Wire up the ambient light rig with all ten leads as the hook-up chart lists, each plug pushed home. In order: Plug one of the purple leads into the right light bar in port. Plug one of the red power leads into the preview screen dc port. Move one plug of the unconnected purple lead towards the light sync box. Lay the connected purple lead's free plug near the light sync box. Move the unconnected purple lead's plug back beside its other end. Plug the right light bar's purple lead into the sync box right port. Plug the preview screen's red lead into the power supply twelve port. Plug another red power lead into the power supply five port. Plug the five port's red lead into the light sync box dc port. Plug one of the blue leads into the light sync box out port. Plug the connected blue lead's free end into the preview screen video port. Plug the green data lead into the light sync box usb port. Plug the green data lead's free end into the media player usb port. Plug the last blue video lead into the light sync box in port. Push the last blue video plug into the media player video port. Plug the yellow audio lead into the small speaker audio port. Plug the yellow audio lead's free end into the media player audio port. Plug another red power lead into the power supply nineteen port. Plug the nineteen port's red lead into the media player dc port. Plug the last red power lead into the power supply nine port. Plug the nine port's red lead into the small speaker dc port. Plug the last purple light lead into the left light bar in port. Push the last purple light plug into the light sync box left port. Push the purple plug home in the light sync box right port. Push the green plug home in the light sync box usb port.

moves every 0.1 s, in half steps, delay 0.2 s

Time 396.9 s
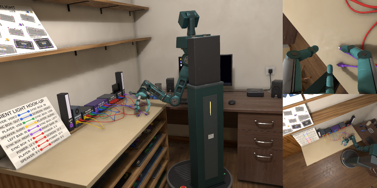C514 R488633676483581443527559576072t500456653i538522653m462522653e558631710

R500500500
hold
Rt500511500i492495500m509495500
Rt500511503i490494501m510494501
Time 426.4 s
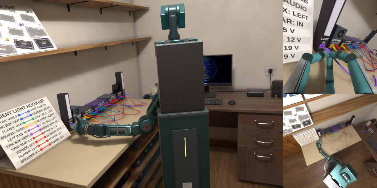C514 R388629610453510588588509546003t500487652i508504649m493504648e497622572

R484516520500504489500
R491508510
hold
R501500499
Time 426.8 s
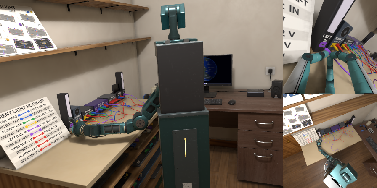C514 R384633616459514590591498542003t500487652i508504649m493504648e489617573

hold
hold
hold
hold
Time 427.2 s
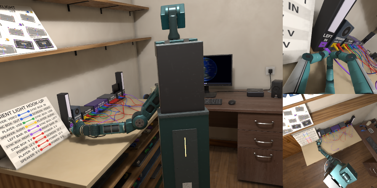C514 R384634616459514590591498542003t500487652i508504649m493504648e489617574

hold
R494502503496508504500
R487502505491514510500
R483500504489516512500
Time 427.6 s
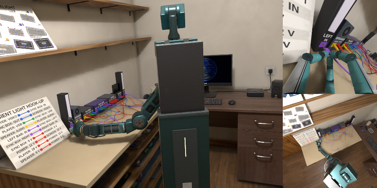C514 R384634616459515590591498541003t500487652i508504649m493504648e489617574

R486502503491516510500
R492500503493510507500
hold
hold
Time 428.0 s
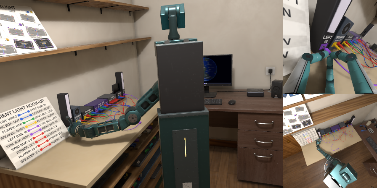C514 R381634617468518593595508531003t500487652i508504649m493504648e480608572

hold
hold
R500500500501498499500
R501498501503494497500
R500498503501494496500
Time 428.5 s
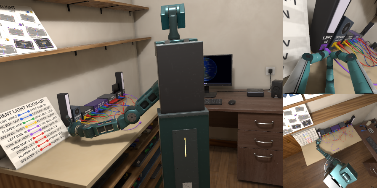C514 R381634617469519593595509530003t500487652i508504649m493504648e479607572

R496496504
R493498505500498500500
R492500503
R489500503
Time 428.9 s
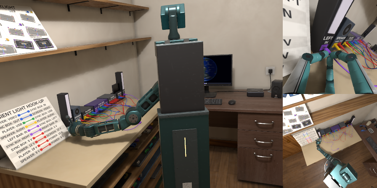C514 R380634618466519592594507533003t500487652i508504649m493504648e480608573

R486498506
R483498506
R482498508
R481498509t500501501
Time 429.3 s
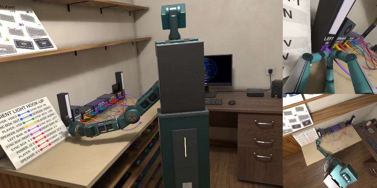C514 R380634618466518592594507533003t500487652i508504648m493504648e479606573

R497506503500500500500t500501502
hold
hold
Rt500501499
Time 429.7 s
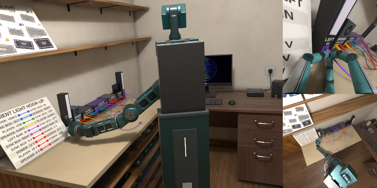C514 R379634618466518592594507533003t500488653i508505648m493504648e477605573

Rt500501498
hold
hold
Rt500501500
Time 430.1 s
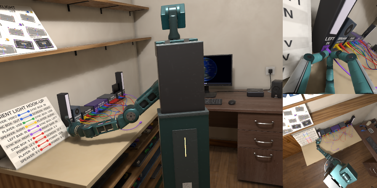C514 R379634618466518592594507533003t500487653i508505649m493504648e478605573

hold
hold
hold
Rt500502500
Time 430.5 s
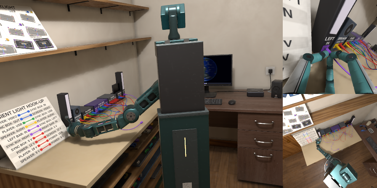C514 R379635618466518592594507533004t500488653i508505649m493504648e478605573

R499500501500500497500
R499500501504498496500
R501500501507496493500t500500499
R501500501508494494500t500500498
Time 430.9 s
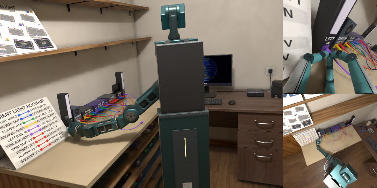C514 R379634618466518592594506533003t500488653i508505649m493504648e478605573

R500500500508494494500
R497500500t500501498
R493500502t500501500
R490500505t500500501
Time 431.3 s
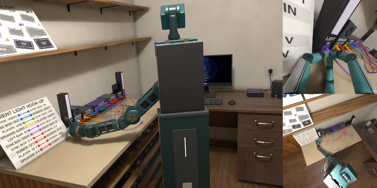C514 R379634618464514592593500536004t500488652i508505649m493504648e480608573

R487500505
R485500505
R483500506t500499501
R483500506
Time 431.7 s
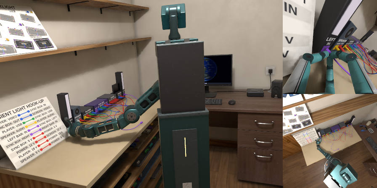C514 R379634619464514592593499536003t500488652i508505649m493504648e478606574

R485500508t500500501
R485500508t500500501
Rt500501501
R494504503499500499500t500501500
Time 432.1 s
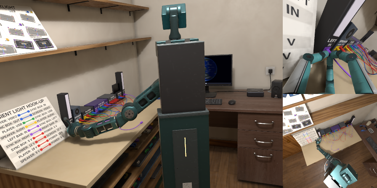C514 R378634619464514592593499536004t500487653i509505648m493504648e475602573

R496502504
hold
hold
hold
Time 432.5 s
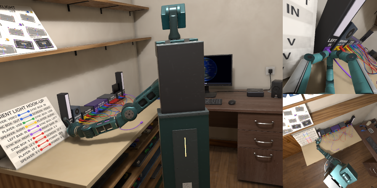C514 R378634619465514593594499535004t500488653i509505649m493504648e476603573

hold
hold
hold
hold
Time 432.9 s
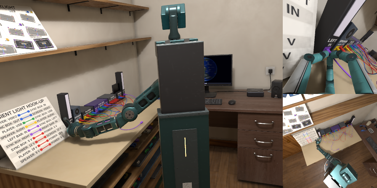C514 R378634619465514593593499536004t500488653i509505649m493504648e476603573

R497500506499498501500t500493499i508505505m490506505
R500500503t500492499i510506505m488507506
R503498494496500502500t500492499i511507506m486508507
R505494480490500502500t500498500i506503502m492504503
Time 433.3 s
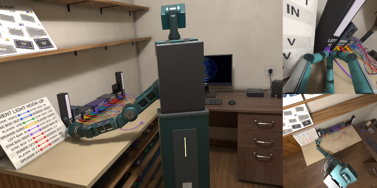C514 R378634619464514592593499536005t500487653i509505649m493504648e477604573

R513482460483500506500i500500499m500500499
R518468448485496511500t500502500m503498498
R509434449511482515500i498499499
R498398455542470520500
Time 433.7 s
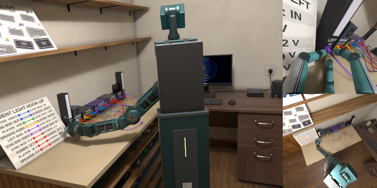C514 R379633615464520591593504536025t500481652i518511653m481511654e481609572

R502382448562466522500
R514380434570466521500
R531388422574470517500
R541400421574476514500
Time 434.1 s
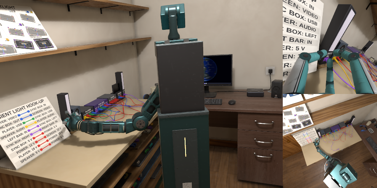C514 R379613603446494584584505554021t500482652i517510652m484510652e491618570

R535434445556484510500
R519466474533490506500
R509484487521494501500
R509486487518494501500
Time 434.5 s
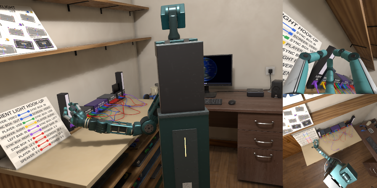C514 R386592587435452560573484566021t500482652i516509652m484509652e501625571

R512484487517494502500
R511484488517494502500
R511488488518494501500
R511488488517494499500
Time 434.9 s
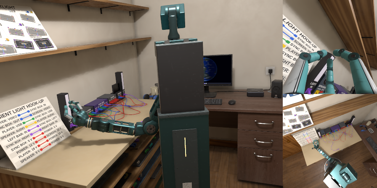C514 R388588584434443549570475567021t500482652i516509652m484509652e504626572

R509488487517494499500
R511484485521494501500
R526474472540500504500
R542462460561510510500
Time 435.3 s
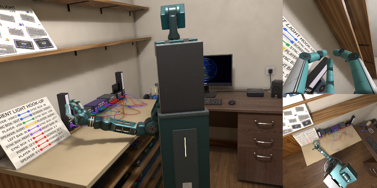C514 R390586581432437538567467566021t500482652i516509652m484509652e506628574

R549464458576518512500
R548470465580522514500
R540480471580524511500
R532490477578526507500
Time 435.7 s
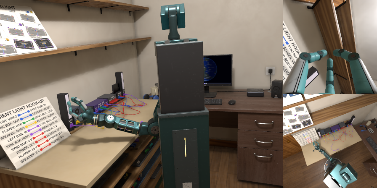C514 R398579573437423512573447544021t500482652i516509652m484509652e511630575

R522500485575526504500
R515508492575526501500
R507518501575528498500
R500528508572530496500
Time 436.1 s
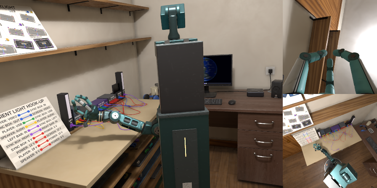C514 R405577567441423477580440494021t500482652i516509652m484509652e516632576

R495536517573532491500
R491542524573532486500
R489550536571534482500
R488558546571534479500
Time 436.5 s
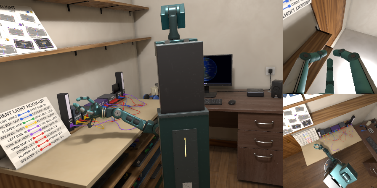C514 R405583568430446453571454446021t500482652i516509652m484509652e518632578

R491560557567534472500
R497560568562534468500
R506560582559536465500
R517564594558540461500
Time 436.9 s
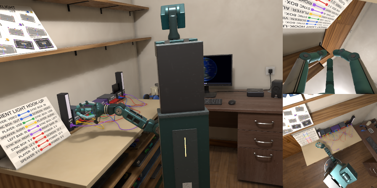C514 R402596578412486454548483414021t500482652i516509652m484509652e519632579

R534564602553542454500
R548558604548544451500
R559552604543546450500
R569548602538546450500
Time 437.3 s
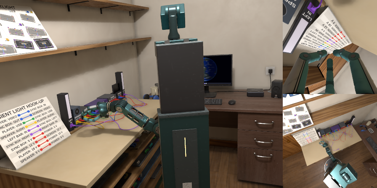C514 R406611598405528484521514403021t500482652i516509652m484509652e519632580

R582544594530546449500
R595542585525546449500
R605536572518546451500
R610532558514546453500
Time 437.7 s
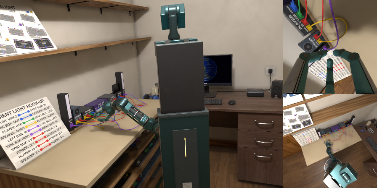C514 R422623622424559526498538407021t500482652i516509652m484509652e519632580

R619524542509546451500
R629520529505548450500
R629518510502550453500
R626520493498550455500
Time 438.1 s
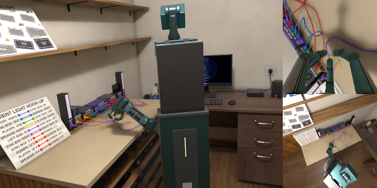C514 R447630636462576553484551416021t500482652i516509652m484509652e519633580

R615518478496548461500
R599514472494544465500
R560508479496530478500
R521504492
